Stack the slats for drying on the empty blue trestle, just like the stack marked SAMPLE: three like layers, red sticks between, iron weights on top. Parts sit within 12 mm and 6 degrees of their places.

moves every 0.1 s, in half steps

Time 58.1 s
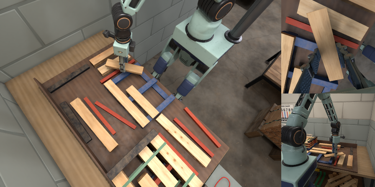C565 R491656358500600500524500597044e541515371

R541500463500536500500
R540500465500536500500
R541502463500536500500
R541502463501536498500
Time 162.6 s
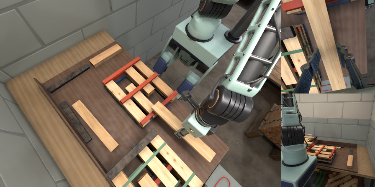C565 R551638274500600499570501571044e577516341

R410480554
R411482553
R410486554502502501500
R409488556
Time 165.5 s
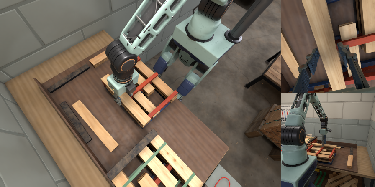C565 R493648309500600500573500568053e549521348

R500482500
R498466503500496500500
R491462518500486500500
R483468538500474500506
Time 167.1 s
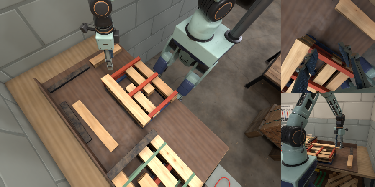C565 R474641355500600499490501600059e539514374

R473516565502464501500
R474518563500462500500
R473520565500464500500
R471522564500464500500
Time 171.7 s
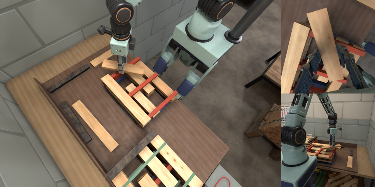C565 R491639344499600500519500598044e550509371

R549500434501536498500
R549502434500538500500
R549502434498538499500
R548502431498536499500
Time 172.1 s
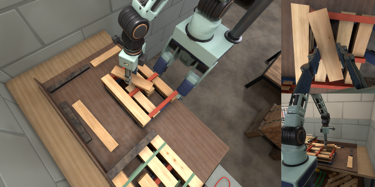C565 R502639329500600500546500589044e556509365

R547506433500536500500
R544508440500534500500
R539508447499530502500
R529506459497522500500
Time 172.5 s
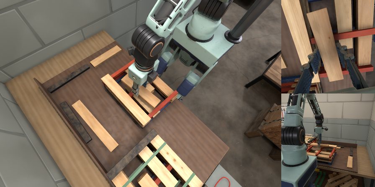C565 R511641315500600500567500574044e560511358

R519504472498516499500
R508502486
R502500497500502500500
hold
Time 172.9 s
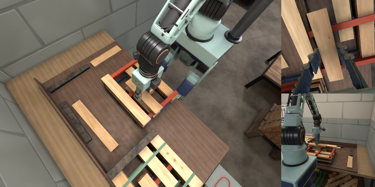C565 R514641311500600500572500569044e561511356

hold
R500512497
R498524496
R498526499
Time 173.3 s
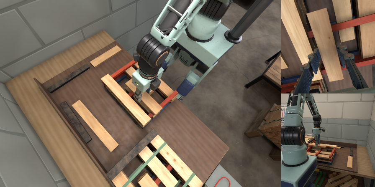C565 R514644311500600500572500569044e560513354

R500522500
R500514500
R500506500500500500515
R500502500500500500509
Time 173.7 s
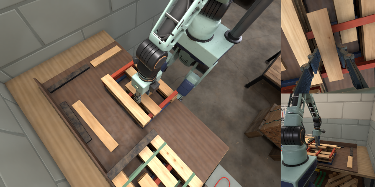C565 R514647311500600500572500569047e559514353

hold
hold
hold
hold
R500484500
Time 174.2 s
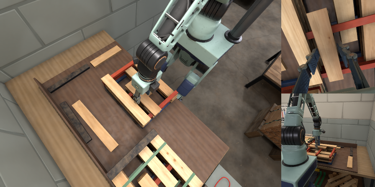C565 R514647311500600500572500569053e559514353

R498468503500498500500
R487462520500486500500
R473466538500474500506
R462478552500468500500
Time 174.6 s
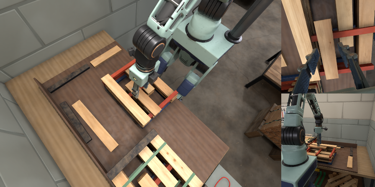C565 R510639317500600500563501578057e560511358

R456490560500466500500
R454498563501464498500
R454500563501464498500
R454504563500464500500
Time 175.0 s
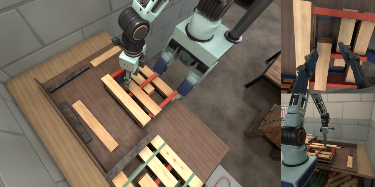C565 R500639331500600500539500592059e555510365

R454506566500464500500
R454508566500464500500
R454508563500464500500
R454510563500464500500
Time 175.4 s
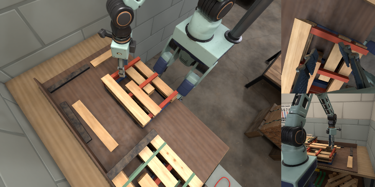C565 R490641345501600500512500599059e549510371

R455512561499464502500
R455516561500464503500
R454516563502464501500
R453518560500464500500
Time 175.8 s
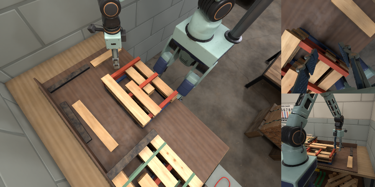C565 R480644359500600500484500599059e542513376

R455520561500464500500
R457522563500464500500
R455526561499462502500e459522539
R456530560499464502500e458524541
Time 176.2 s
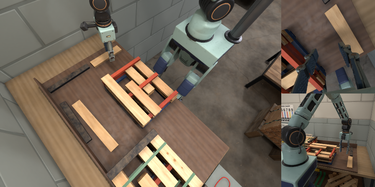C565 R470649373500600499457501590059e533517383

R458532558502464501500
R462534549502466501500
R468536541499470502500
R478532531499478502500
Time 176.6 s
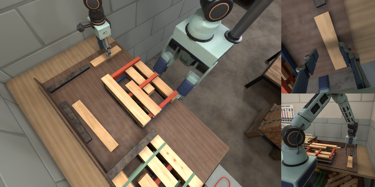C565 R462657383500600500437501577059e524524391

R488524519499486502500
R495512506
R499502502502498501500
R500500500
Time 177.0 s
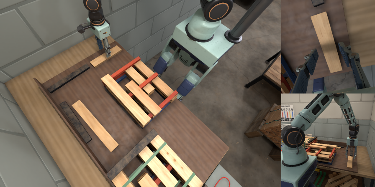C565 R461659385500600500433500574059e522526393

hold
R500504500
R502520501500496500500
R505536504500492500500
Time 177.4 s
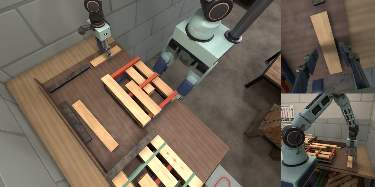C565 R461662385500600500432500573059e521527392

R502542504
R500538503
R500526500
R500512500
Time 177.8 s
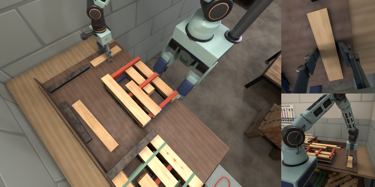C565 R462669385500600500431500572059e517531392

R500504500
hold
hold
R500500500500500500483
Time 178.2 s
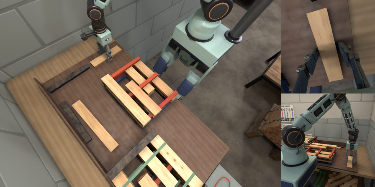C565 R462670386500600500431500572059e517531392

hold
hold
hold
hold
hold
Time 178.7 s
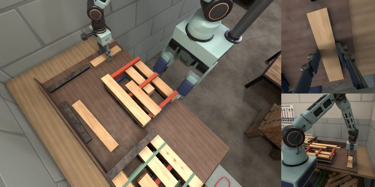C565 R462670386500600500431500572044e517531392

R500484500500500500490
R501470498500498500490
R502458497500486500490
R505452496500476500500
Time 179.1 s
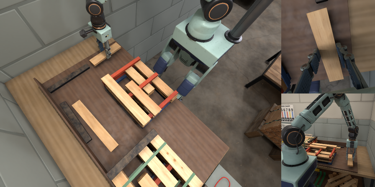C565 R462663385500600500426500567044e520528393

R512448491500468500500
R519446482500464500500
R527448475500464500500
R532454472500464497500
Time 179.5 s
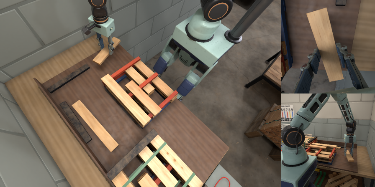C565 R467651381499600500411499545044e528520394

R536460467500464497500
R538466464500464500500
R542472462500462500500
R543476460498462499500
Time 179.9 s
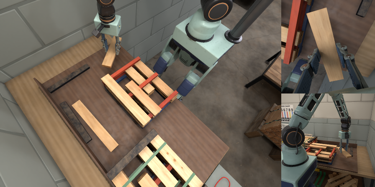C565 R476644372499600500401499517044e536514393

R543480460500464497500
R545484459501464498500
R546486457500464500500
R546488457498464499500
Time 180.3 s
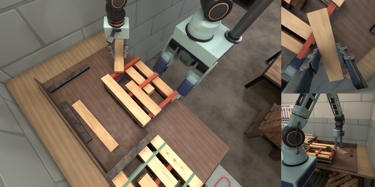C565 R485641363499600500401499490044e542510391

R546490457498462499500
R544494456500462500500
R547498456500464500500
R546498457498464499500
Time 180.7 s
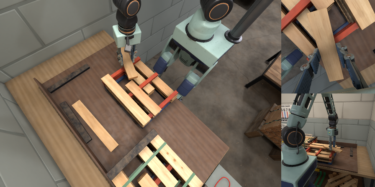C565 R496639353499600500408499462044e547508389

R546500457500464497500
R546502457500464497500
R543506460500466500500
R539506467500470500500
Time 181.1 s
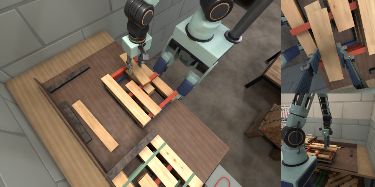C565 R505640344500600500421500438044e549507387

R528506474498478499500
R516504482498486499500
R509504492
R504500498500498500500
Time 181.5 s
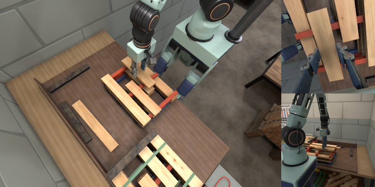C565 R509641341500600500427500431044e549507385

R500500500
hold
R500502500
R502512497
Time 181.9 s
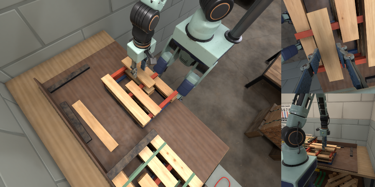C565 R509642341500600500427500431044e549507385

R504524495
R501526496
R500520497
R500512500
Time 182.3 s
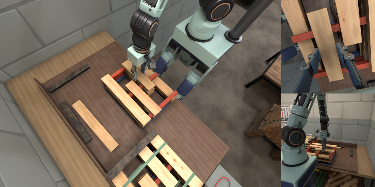C565 R509647340500600500427500431044e545509383

R502506501500500500515
R500502500500500500509
hold
hold
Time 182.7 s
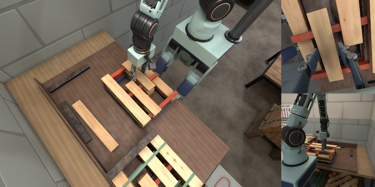C565 R509647340500600500427500431053e545510383

hold
hold
R500484500
R497468498
R483458479
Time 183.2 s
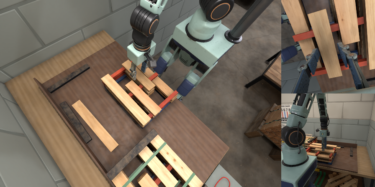C565 R509643339500600500427500431053e547508384

R466460459500498500509
R448470440
R438482429
R434490426
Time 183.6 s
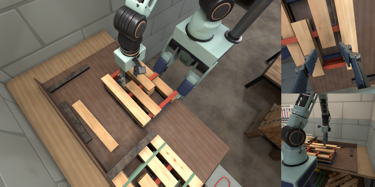C565 R497636326500600500428501431062e542512380

R433496423e442544468
R435502424499498502500
R435508424
R435512424
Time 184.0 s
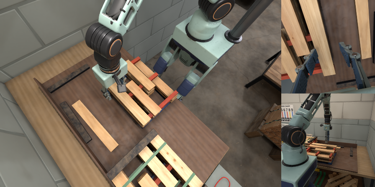C565 R482637309501600500429501430062e529523372

R435518424
R435524427
R438530427
R440540431499498502500
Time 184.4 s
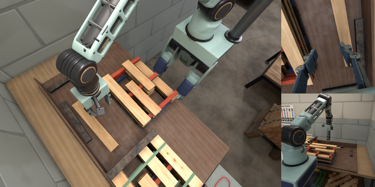C565 R468643293501600501429501430062e519539359

R443552436
R454560449
R468562463
R482552478
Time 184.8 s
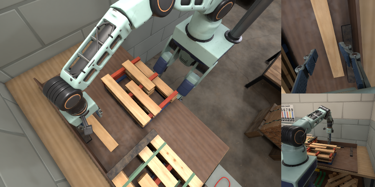C565 R460655283501600501429502429062e515560347

R490540490
R496520499
hold
R500500500
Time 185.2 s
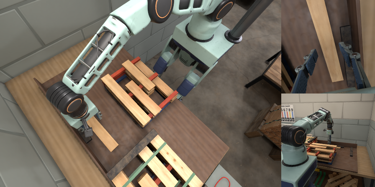C565 R459659283500600500429500429062e514564346

hold
hold
hold
R500518503500500500494
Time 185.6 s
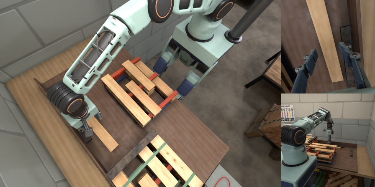C565 R459660282500600500429500429062e514564346

R502538504
R500546503
R500538500
R500524500
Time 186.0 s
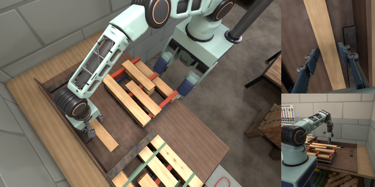C565 R459669283500600500429501429056e513568345

R500512500
R498504499
hold
hold
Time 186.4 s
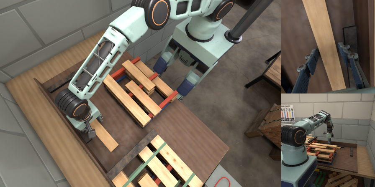C565 R459670283500600500429500429056e513569345

R500500500500500500486
hold
hold
hold
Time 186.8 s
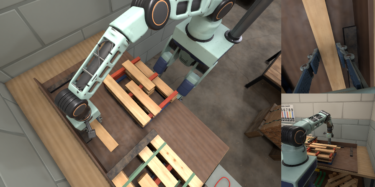C565 R459670283500600500429500429045e513569345

hold
hold
R506498505500500500490
R510492510500500500490
R507476508499500502490
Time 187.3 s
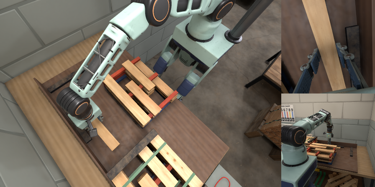C565 R460669284500600500429500429044e513567346

R502460504
R506438505
R514422511501500498500
R532418527
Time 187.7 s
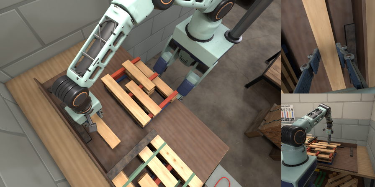C565 R462654286499600500429499429044e515556349

R550426544
R564438555
R572450561
R574464565501502498500e539420558
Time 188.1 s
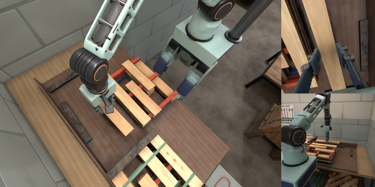C565 R477642298499600499429499430044e522535360

R577470567
R579476568
R580480567
R579488568
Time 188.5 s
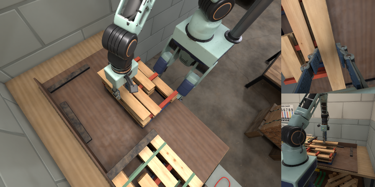C565 R494637313499600499428499430044e534519372

R579492568
R580496567
R580498567501502498500
R580504567
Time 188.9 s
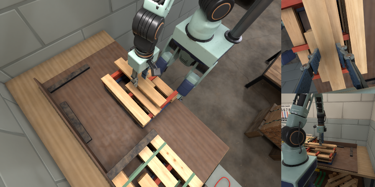C565 R512636328499600499428499431044e548508381

R577508567
R571514562502500497500
R562518553
R547518541
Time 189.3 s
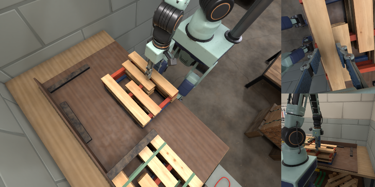C565 R527640340500600500428500431044e561503385

R530514526
R516508512
hold
hold
